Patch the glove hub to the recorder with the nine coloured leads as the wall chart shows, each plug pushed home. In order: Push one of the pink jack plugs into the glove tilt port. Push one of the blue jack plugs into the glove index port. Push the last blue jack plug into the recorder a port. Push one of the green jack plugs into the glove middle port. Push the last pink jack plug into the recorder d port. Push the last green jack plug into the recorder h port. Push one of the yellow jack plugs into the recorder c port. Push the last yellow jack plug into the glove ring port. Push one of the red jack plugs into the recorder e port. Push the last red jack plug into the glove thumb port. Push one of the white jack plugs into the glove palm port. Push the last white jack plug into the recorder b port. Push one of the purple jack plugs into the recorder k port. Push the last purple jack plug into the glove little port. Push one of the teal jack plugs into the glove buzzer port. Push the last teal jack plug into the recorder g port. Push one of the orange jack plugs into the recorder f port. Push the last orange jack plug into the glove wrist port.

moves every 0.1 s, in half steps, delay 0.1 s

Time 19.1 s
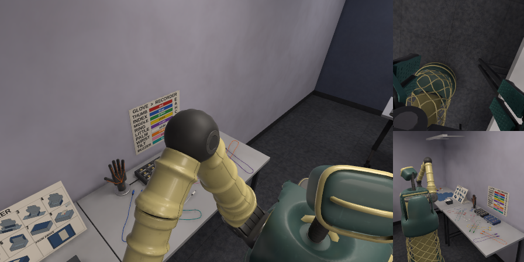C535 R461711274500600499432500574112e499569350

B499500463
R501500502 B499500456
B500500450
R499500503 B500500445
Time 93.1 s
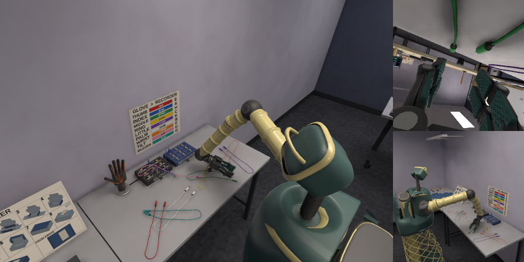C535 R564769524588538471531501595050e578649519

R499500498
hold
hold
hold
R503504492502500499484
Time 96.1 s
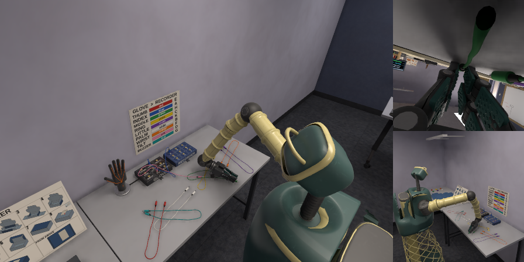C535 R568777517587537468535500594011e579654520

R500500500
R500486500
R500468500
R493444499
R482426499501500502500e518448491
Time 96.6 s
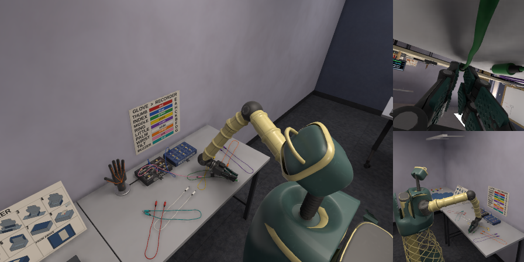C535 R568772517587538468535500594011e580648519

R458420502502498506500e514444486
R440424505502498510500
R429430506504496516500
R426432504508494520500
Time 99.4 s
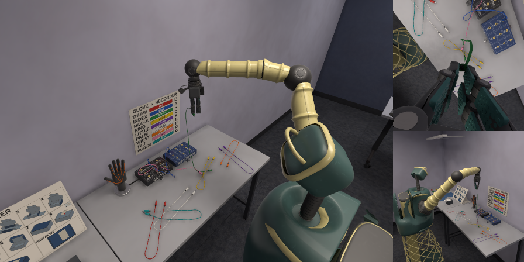C535 R503646522503600500500500600011e619592494

R503402501499492524500
R503404501499494524500
R500410500498494522500e530498499
R501422502499494520500e525502503
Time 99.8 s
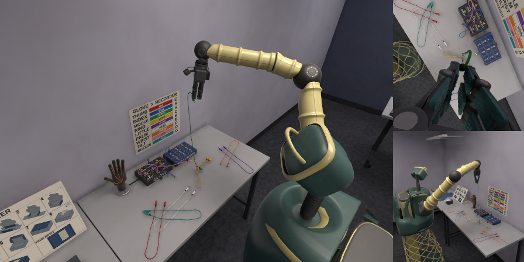C535 R504624523484599499495500600011e627590492

R499444503500496515500
R500468500500498511500
R499486498500498504500
hold
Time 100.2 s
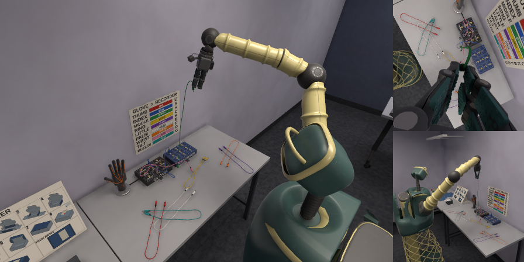C535 R504613523474597498492500600011e630590492

hold
hold
hold
R499500498
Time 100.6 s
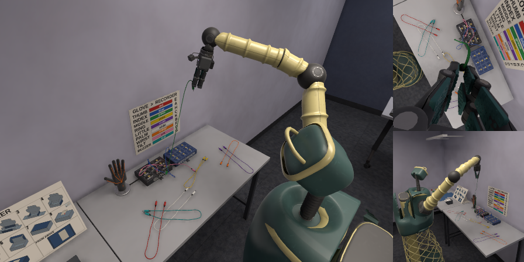C535 R504613523475597498492500600011e630590492

hold
hold
hold
hold
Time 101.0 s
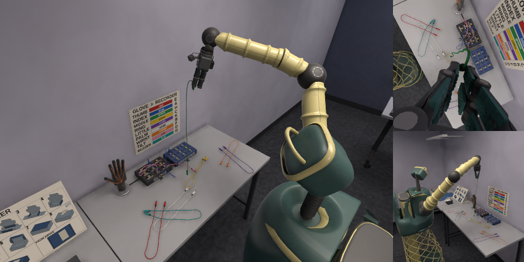C535 R504614523475597498492500600011e630590492

hold
hold
hold
hold
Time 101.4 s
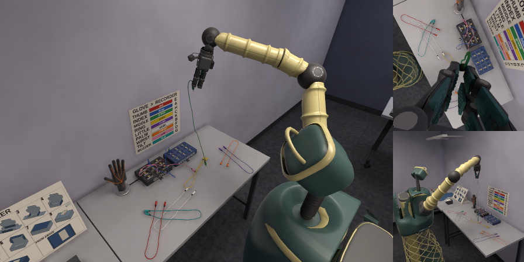C535 R504614523475597498492500600011e630590492

hold
hold
hold
hold
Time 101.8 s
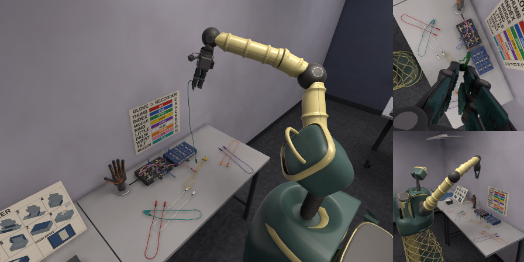C535 R504614523475597498492500600011e630590492

hold
hold
hold
hold
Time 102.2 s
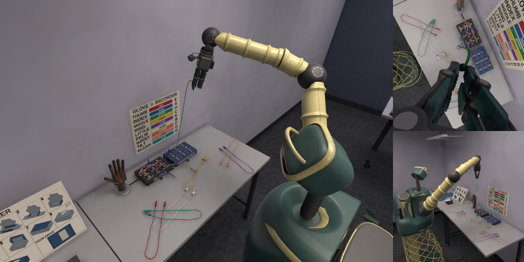C535 R504614523475597498492500600011e630590492

hold
hold
hold
hold
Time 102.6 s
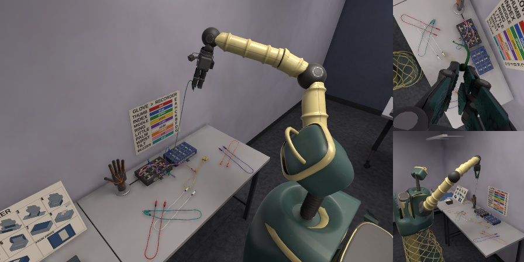C535 R504614523475597498492500600011e630590492

hold
hold
hold
hold
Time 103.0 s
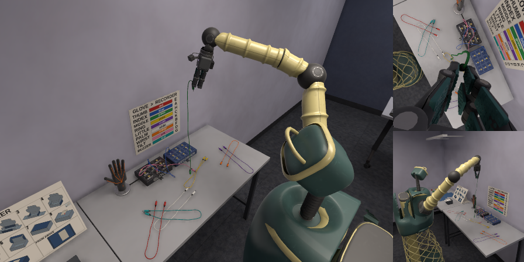C535 R504614523475597498492500600011e630590492

hold
hold
hold
hold
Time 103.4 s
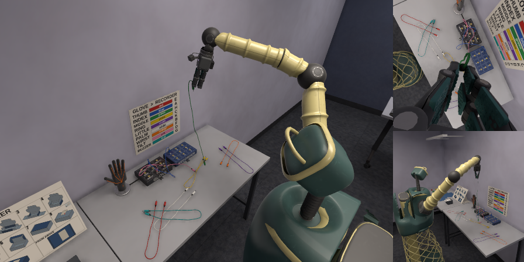C535 R504614523475597498492500600011e630590492

hold
hold
hold
hold
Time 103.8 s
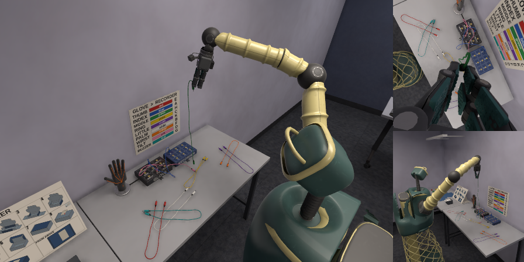C535 R504614523475597498492500600011e630590492

hold
hold
R508500499
R519502499
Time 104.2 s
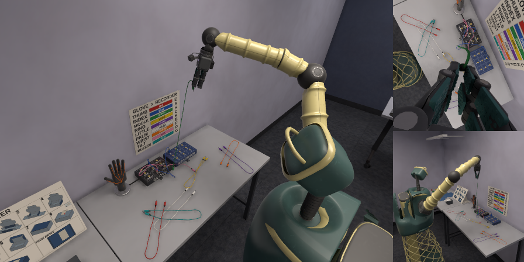C535 R504614523475597498492500600011e630590492

R535502501501502502500
R548502502
R554502499
R554504499497502499500
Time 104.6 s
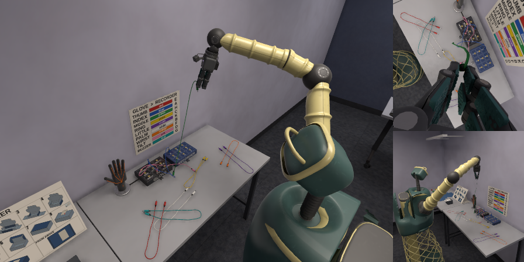C535 R514615523473596498492500600011e640591493

R552504500e552516505
R556506501500502500500e554518504
R565506501e563518500
R575504499500502500500e572522501
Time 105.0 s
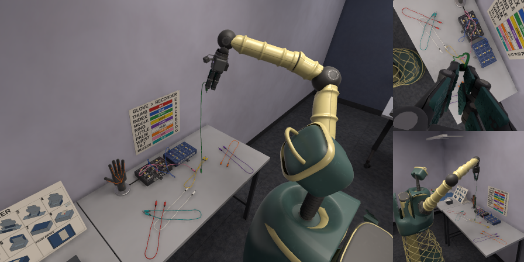C535 R527616524473596498494500600011e653595494

R588506498500504500500e580532504
R598510501e586558519
R605510502499502498500e585580532
R600514506497504499500e577580529
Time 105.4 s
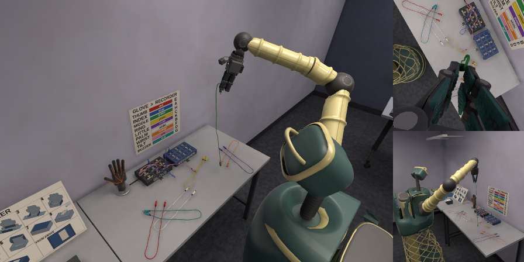C535 R549618524472596500497499600011e672608497

R570520508497504499500e554558517
R535524507499504498500
R512524508
R500524506500504500500
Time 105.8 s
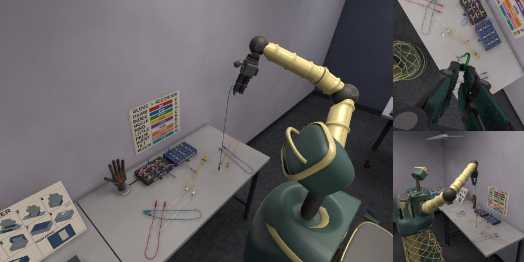C535 R560624527472596500500500600011e681617500

R501522508e508520510
R505522511500504500500e506526515
R501526513500504500500e501530519
R487530512500504500500e496522517
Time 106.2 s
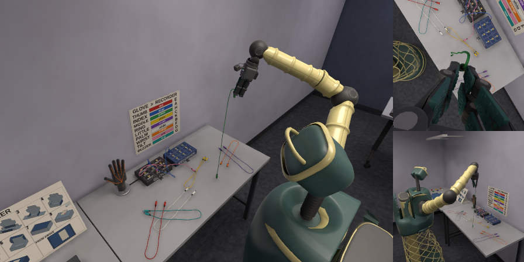C535 R560628529472596500502500600011e682622503

R456534514501504502500e476502514
R428540514
R412548517500504500500
R407550517501504502500
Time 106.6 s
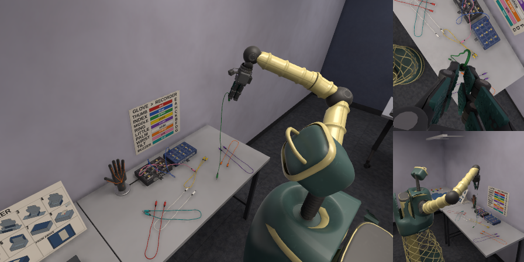C535 R546638533472596501505501600011e673620506

R409552516502504504500
R413554514502504504500e434492518
R413556514503504501500e432486513
R413558514501504502500e430482509
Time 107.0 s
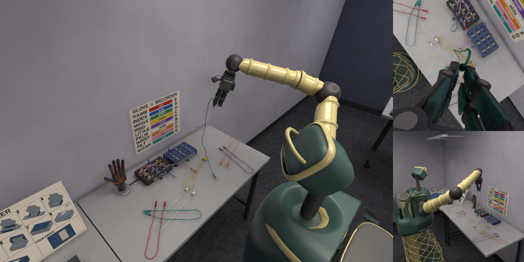C535 R529649536471596502508501600011e658616509

R414558512501504502500e429490512
R417562513502504504500
R417566515502504504500
R419572514501504502500
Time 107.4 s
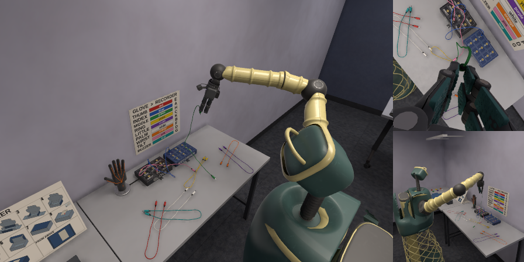C535 R510662539471596503511501599011e642615512

R423576512501504502500e431514517
R427578511502504504500e434520518
R429578512503504503500e433522515
R429580512503504501500e429524512
